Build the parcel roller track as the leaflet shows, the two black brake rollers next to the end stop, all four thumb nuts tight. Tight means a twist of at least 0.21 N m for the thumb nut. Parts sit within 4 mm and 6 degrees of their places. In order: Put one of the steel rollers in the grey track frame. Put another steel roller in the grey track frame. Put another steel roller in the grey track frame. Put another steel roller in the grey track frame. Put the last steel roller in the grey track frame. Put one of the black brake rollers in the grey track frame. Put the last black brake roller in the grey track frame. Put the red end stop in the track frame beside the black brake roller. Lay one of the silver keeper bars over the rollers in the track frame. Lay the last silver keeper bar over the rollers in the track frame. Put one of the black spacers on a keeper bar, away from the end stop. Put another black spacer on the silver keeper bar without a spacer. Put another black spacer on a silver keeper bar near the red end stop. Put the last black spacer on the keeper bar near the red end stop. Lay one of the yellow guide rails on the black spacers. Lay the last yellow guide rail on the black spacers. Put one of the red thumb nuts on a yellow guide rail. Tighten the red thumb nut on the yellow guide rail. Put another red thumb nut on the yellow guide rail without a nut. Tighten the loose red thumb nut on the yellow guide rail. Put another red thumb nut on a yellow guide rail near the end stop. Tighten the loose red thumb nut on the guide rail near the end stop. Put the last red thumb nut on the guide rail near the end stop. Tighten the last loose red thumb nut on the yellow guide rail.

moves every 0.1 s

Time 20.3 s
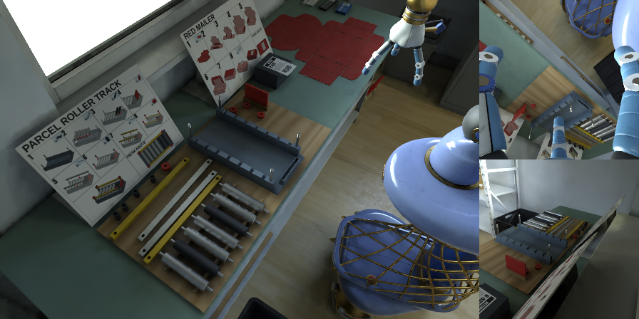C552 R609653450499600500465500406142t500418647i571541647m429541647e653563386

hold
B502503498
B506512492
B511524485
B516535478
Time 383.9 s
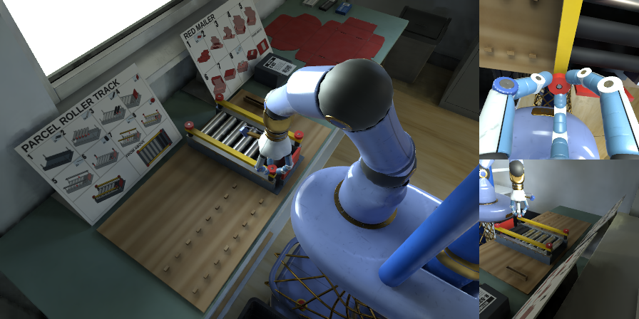C552 R521697391500600500583500556022t500481645i517508645m483511646e537578334

R501500500500492500500i501500500m499500500
R501499500500486500500t500499500i501501500m499501500
R500500500500476500500t500499500i501501500m499501500
R500500500500465500500t500498500i502502500m498502500
R500500500500454500500t500497500i503502500m497502500
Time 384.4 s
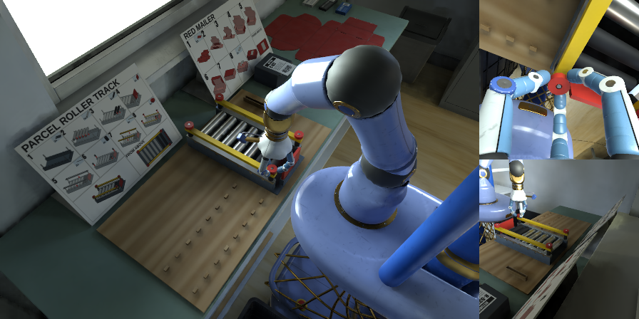C552 R521697391500600500558500582028t500478646i520509646m481513647e541575339

R501499500499446500500t500497499e515489520
R500499500499443500500t500498500m498501500
R500500499500443500500t500498501i501502501m498500500
R500500500500444500500
R500500500500444500500t500499501i501502501
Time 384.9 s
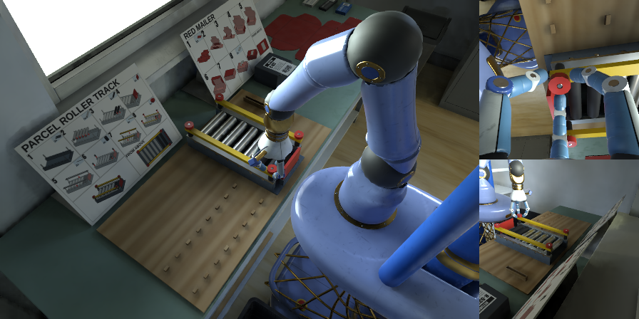C552 R521697391500600500461500592036t500474646i522512647m478514647e549569350

R500499500500443500500t500499500
R500499500499443500500i501501500
R500500500499444500500m499500500e505497511
R500500501500444500500
R500500500500443500500
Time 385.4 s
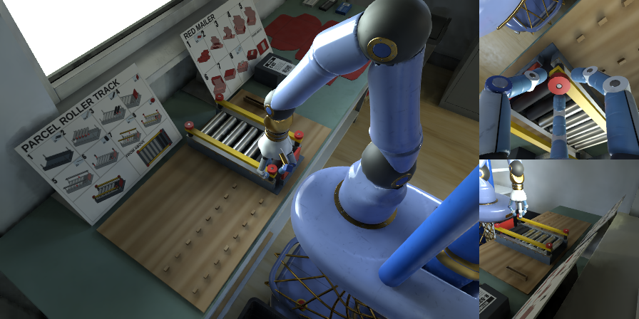C552 R521697391500600500401500513038t500473647i523513647m477514647e553567358

R501500500499443500500
R500500500499444500500
R500499500500444500500
R500500500500443500500
R500500501499443500500
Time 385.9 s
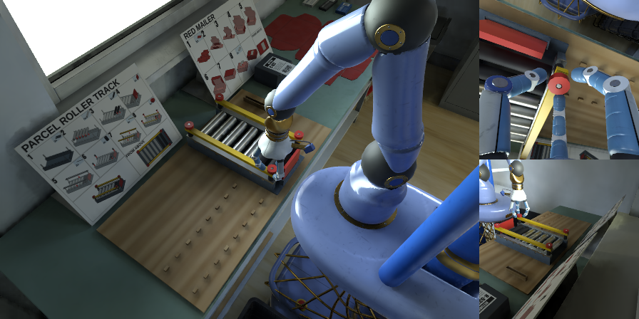C552 R521697391500600500439500421038t500473647i523513647m477514647e556566362

R500500501499443500500
R500499500500447500500e502500502
R500500500500467500500
R500500500500487500500
hold
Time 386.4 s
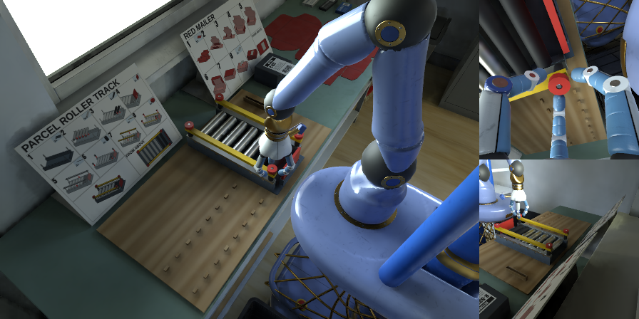C552 R521697391500600500506500400038t500473647i523513647m477514647e556566364

hold
R500500500500502500500t500503500i497499500m503498500
R499499500500504500500t500505500i495498500m505497500
R499499500500507500500i495497500
R500500500500513500500t500505500i495497500m505497500
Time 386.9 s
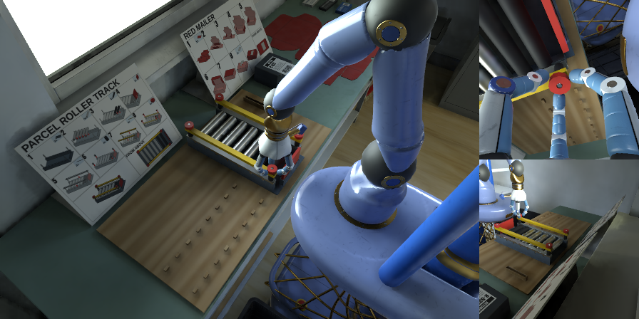C552 R521697391500600500501500400030t500477647i520512647m480512647e557566364

R500500500500525500500t500502499i497498498m503498498
R500500500500536500500t500508496i489494494m511493494
R500500500501546500500t500512494i482491490m516490490
R500500500501553500500t500514494i480491490m518488490
R500499500500557500500t500517492i475489486m523486486e496501492
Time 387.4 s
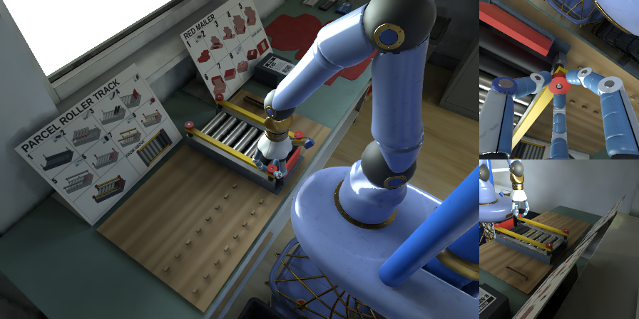C552 R521698391500600500437500422023t500481645i518508646m483510645e556567362

R500499500500558500500t500518491i474488485m524485485
R500499500500557500500i475489485
R500499500501557500500i476490486m523485486
R500499500501557500500t500516492m522486486e494502489
R500499500500557500500i477491487
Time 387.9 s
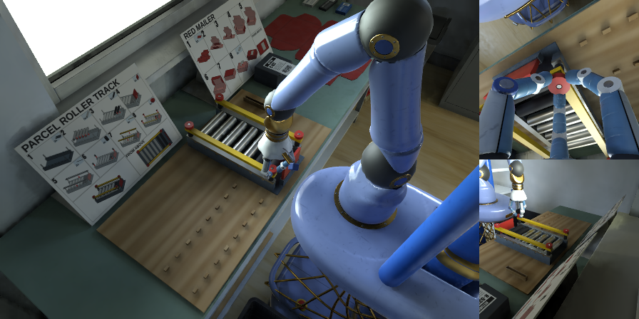C552 R521697391500600500401500516022t500481645i517508646m483510646e553567358

R500499500500558500500m521486486
R500499500500558500500i478492488m521486487
R500499500500557500500t500515493e490505483
R500499500500557500500
R500499500501557499500
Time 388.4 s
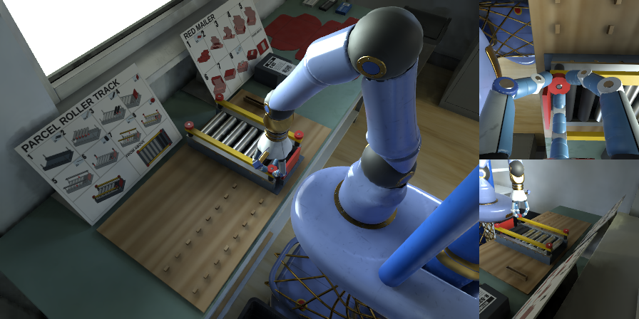C552 R521698391500600500465500594022t500481645i517508646m483510646e548570350

R500499501501557499500
R500499501500557500500t500514493i479492489m520487488
R500499500500553500500e485512478
R500499500500534500500i479493489
hold
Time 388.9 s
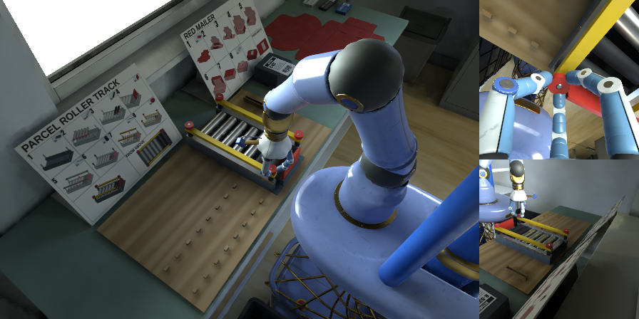C552 R521698391500600500553500585022t500482645i517509646m483510646e541575340

R501499500500502500500i480493489m520487488
Rt500511495i483495492m517489491
Rt500508496i486496494m514491492
R501499500500503500500t500511495i483495492m517489490
R500499500500522500500t500512494i481493490m519488488
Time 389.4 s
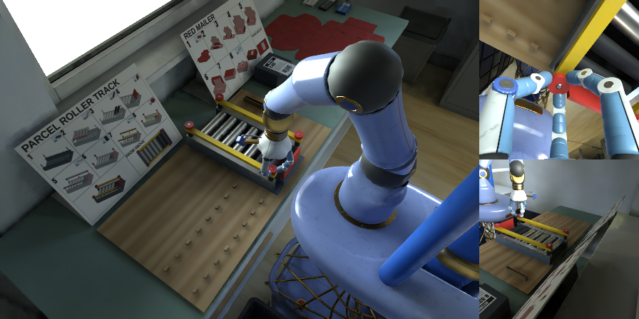C552 R521698391500600500556500583023t500481645i517509646m482510646e540575339

R500500500500544500500t500514494i480493490m520488488
R500500500501555500500
R501499500501556499500
R501499500500556500500e481523476
R500500500500556500500t500512494i481494490m518488489
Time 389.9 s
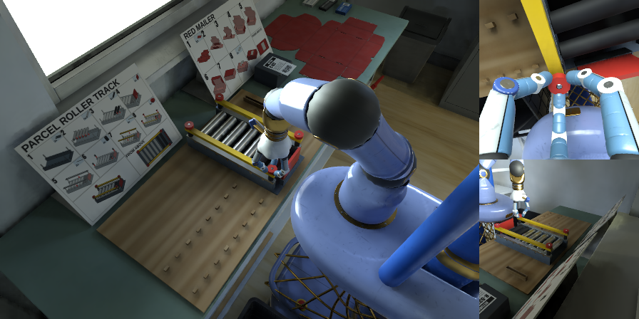C552 R521698391500600500600500505022t500482646i517509646m483510646e532584328

R500500500500556500500
R500500500500553499500t500511494i482494491m517489490
R500499500500534500500
hold
Ri481494490m519488488
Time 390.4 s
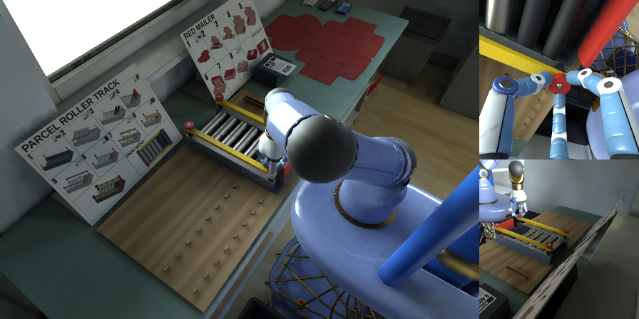C552 R521698392500600500579500439023t500482645i517509646m482510646e526592322

Rt500512494i480493490m520487488
R500499500500503500500i481494490
R500500500500518499500t500513494i479493489
R500500500500534499500
R500499499500542500500t500508497i486497494m514491493
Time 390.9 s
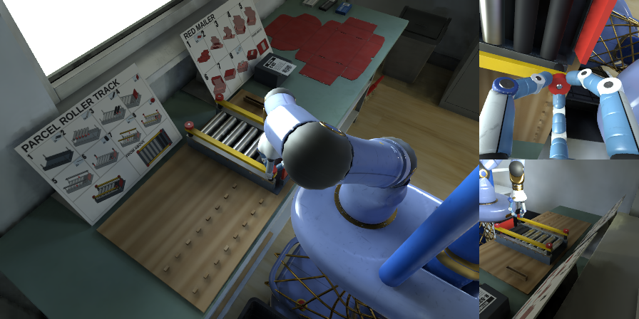C552 R521698391500600500561500421022t500482645i517509646m482510646e525595320

R500499499500541500500t500509496i484496493m516490491
R500500500500526500500t500511495i482494491m519489489
R499500500500510500500t500513494i480493490m520488488
Ri480494490
hold
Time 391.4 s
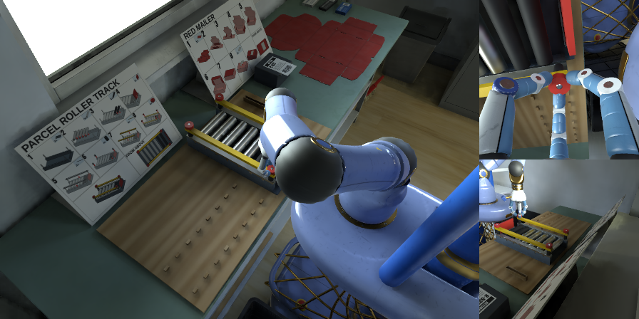C552 R521698391500600500526500403023t500482645i517509646m483510646e523600318

Rt500509496i485495493m515491492
R499499500500498500500t500503499i495498498m505497498
R499499500500497500500t500499500i501500500m499500500
R500500500500492500500t500499500i501501500m499501500e501500500
R500500500500486500500t500498500i501501500m499501500
R500500500500475500500t500498500i501501500m498501500
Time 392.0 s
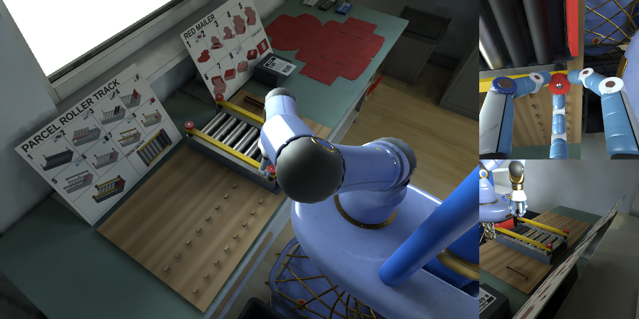C552 R521698391500600500536500407027t500479646i519511646m481511647e523599318

R500500500500464500500t500496500i503502500m497502500
R500500500500453500500
R499499500500445501500i503501500e512479513
R500499500499441501500t500498500i502501500m499501500
R500500499500440500500
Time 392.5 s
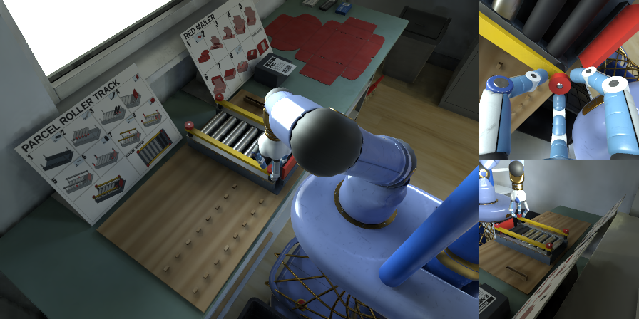C552 R521698391500600500595500468035t500475646i522512646m478513647e529589325

R500500500500441500500i501501500m499500500
R500499500500441500500m499500500
R500499500500441501500t500499500
R500500499500440501500
R500500500500441500500e517483523
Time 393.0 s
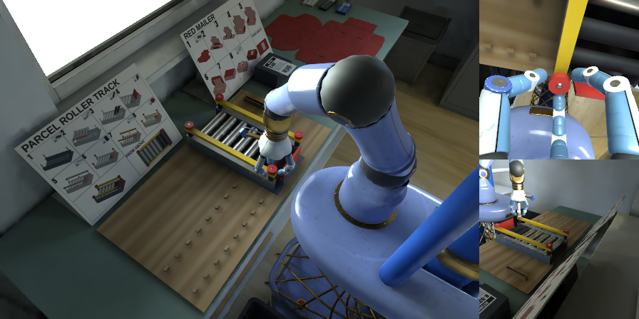C552 R521698391500600500572500569037t500473646i523513646m477513647e539576337

R500500500500441500500
R500499500499441500500
R501499500499441500500
R500500500500441500500e514492519
R500500500500441500500
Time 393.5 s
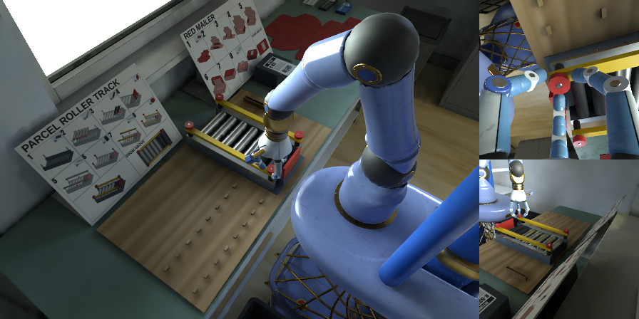C552 R521698391500600500473500596037t500473646i523513646m477513647e547570349

R500500500499441500500
R501499500499441500500
R501499500500441500500
R500500500500441500500e506497510
R500500500499441500500
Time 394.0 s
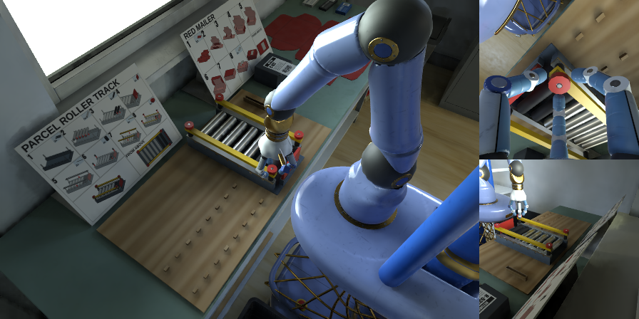C552 R521697391500600500402500520037t500473646i523513646m477513647e553567357

R500500500499441500500
R500500501500441500500
R500500500500441500500
R500500500499441500500
R500500501499441500500
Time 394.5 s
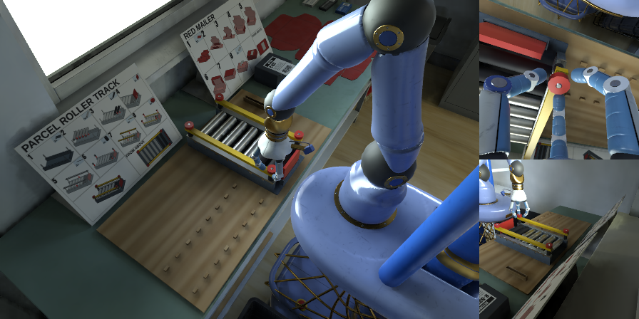C552 R521698391500600500436500423037t500473646i523513646m477513647e555567363

R500500501500441500500
R500499500500445500500e502499502
R500499500500465500500
R500500500500486500500
hold
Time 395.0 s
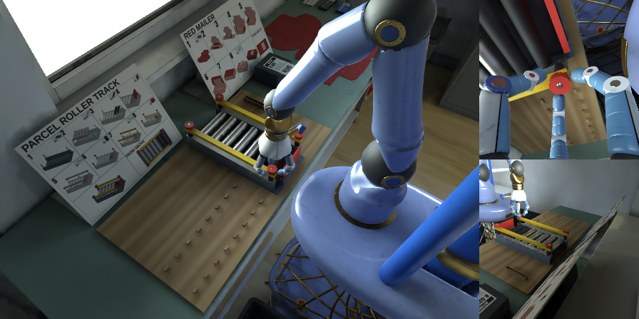C552 R521697391500600500506500400037t500473646i523513646m477513647e556566364

hold
R500500500500502500500t500502501i498499500m503499500
R500500499500504500500t500504501i496498500m504498500
R500500499500507500500t500504500m504498500
R500500500500513500500t500506500i496497500m504497500
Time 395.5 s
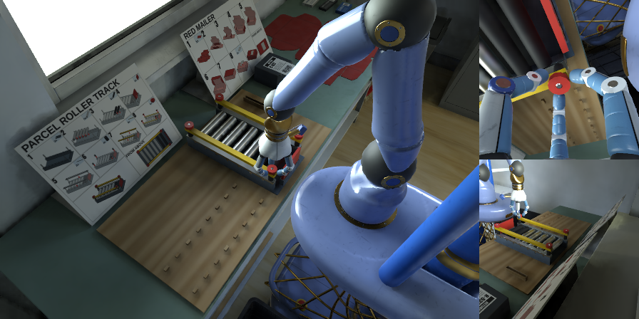C552 R521698391500600500501500400031t500476647i520512647m480512647e556566364

R500500500500524500500t500505500i496497500m504497500
R500499500500535500500t500503499i496498498m504497498
R501499500500541500500t500508496i489494494m512493494
R501500500500543500500t500514492i481490489m519489489
R501500500500543500500i483491490m518490490
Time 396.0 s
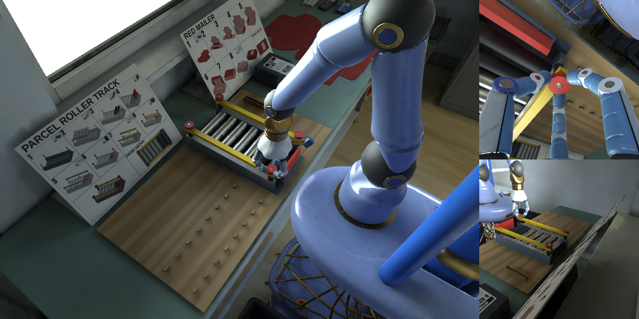C552 R521698391500600500443500418023t500480646i517509646m483510646e555567363

R501499499500540500500i482491490
R501499499500525500500t500514493i481490489m519489488
R500499499500509500500t500515492i480489488m521488487
Rt500516492i479489488
hold
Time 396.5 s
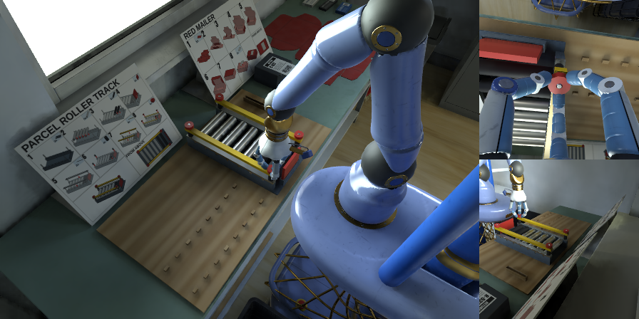C552 R521698391500600500416500445023t500481645i517509645m483509646e555567362

R501499500500502500500m522489487e499500496
R501499500500518500500
R500499499500534500500
R500499499500542499500
R500499499500541499500
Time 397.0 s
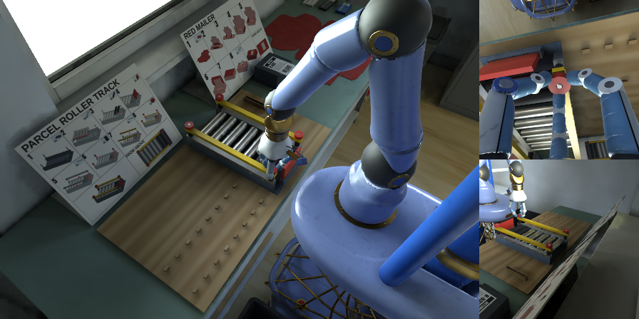C552 R521698391500600500401500483023t500481645i517509645m483510646e553567359

R500499499500527500500
hold
hold
hold
R500499499500508500500
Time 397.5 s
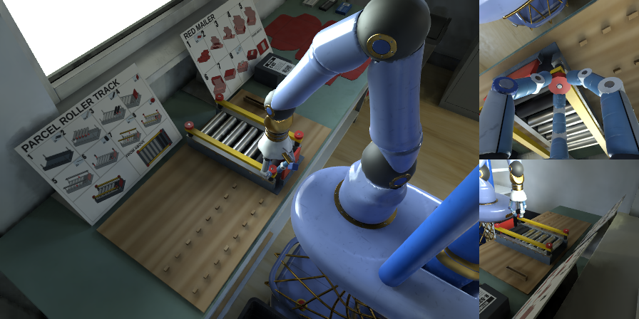C552 R521698391500600500400500507023t500481645i517509645m483510646e553567359

R500499499500518500500
R500499499501532500500m520487487
R500499499501541500500e495502488
R500499499500529500500
R499499499500512500500
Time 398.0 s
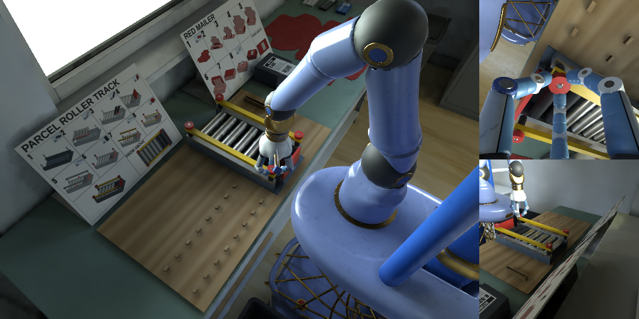C552 R521698391500600500416500554023t500481645i518508645m484511646e551568355

hold
R499499499500500500500i477491487
R499499499500501500500
R499499499500508500500
R499499499500518500500
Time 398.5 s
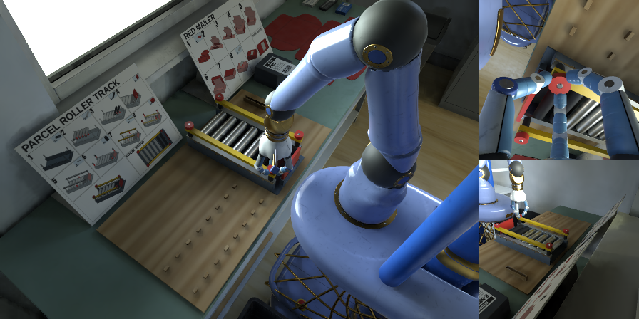C552 R521698391500600500420500560023t500481645i518508645m484511646e551568355

R499499500500532500500i477492487m519485487
R499499500500540500500
R499499500500529500500i476494487m517482487
R500499500500512500500i475498488m516479487
hold
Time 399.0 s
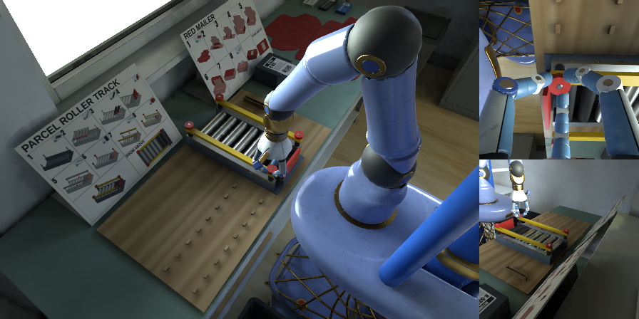C552 R521698391500600500456500590022t500482645i518504645m486514645e548569351

Ri475500489m515477487
hold
Ri474501489m514476487
R500498500t501515493i474502488m514476487
hold
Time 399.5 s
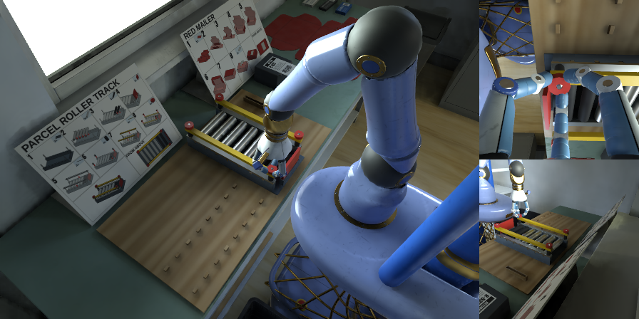C552 R521698391500600500455500589022t500482645i517505645m485513646e548569351

Rt501514493i475502488m514476487
R501498501
Rt501514493i476503489m513476487
hold
R501498501500506500500t501513493i476504489m512476487
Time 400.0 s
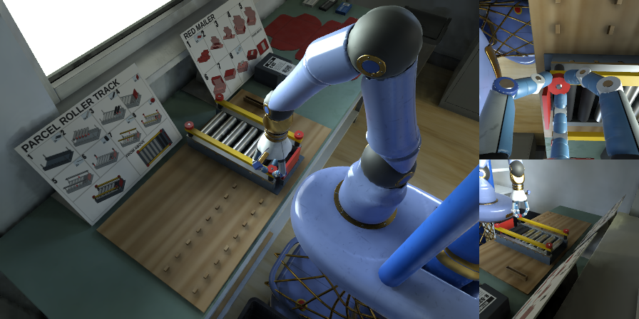C552 R521698391500600500455500589022t500481645i517506645m484512646e548569351

R501498501500513500500
R501498501500520500500e496503491
R501498500500523500500t501514493m514476486
R501498500500519500500
R501499501500510500500
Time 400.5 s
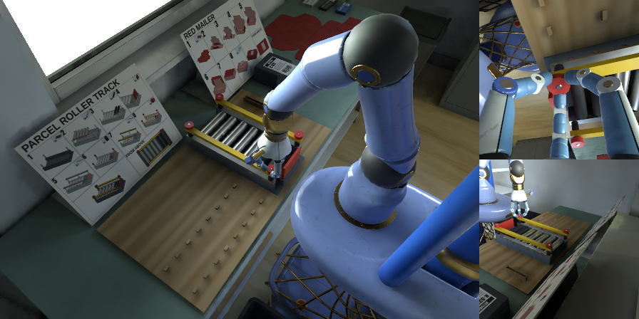C552 R521698391500600500483500599022t500481645i517507645m483511646e546570348

Rt501514493i475504489m515475485
hold
hold
R501498500t500507497i487501495m509488494
Rt500501500i500499500m501500500
Rt500499500i501501500m499500500
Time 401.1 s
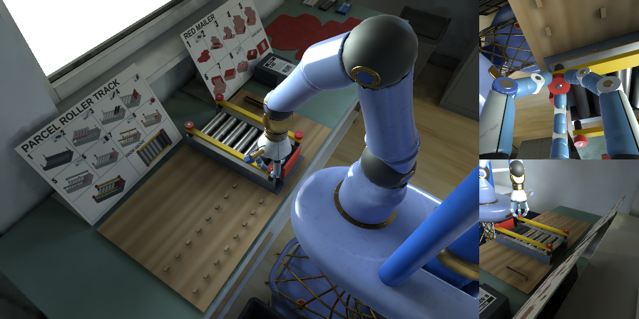C552 R521698391500600500485500599023t500481646i518506645m483512646e546570348

Rt500498500i501502500m498500500
Rt500498499m497500499
Rt500498500i501502500m497500500
Rt500495500i504505500m495502500
Rt500495501i505507501
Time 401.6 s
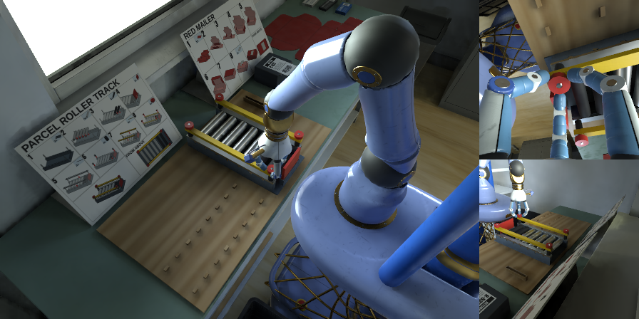C552 R521697391500600500486500599033t500476646i522510646m478513646e547570348

Rt500496501i503505501
Rt500498501
Rt500498500m499500500
Rt500499500
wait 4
R500501500
hold
hold
